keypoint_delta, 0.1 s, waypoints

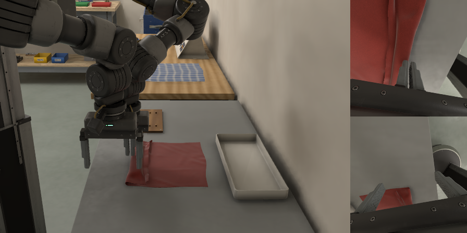R -136 448 764, 0 100 0, -100 0 -2, 110. L -121 531 974, 0 100 0, -100 0 -2, 5. Base. Camera 569, 1 39 92, 100 -2 0

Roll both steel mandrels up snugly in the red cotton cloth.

R500500500501500501501501501 L503508502494500496503501497 B500500500
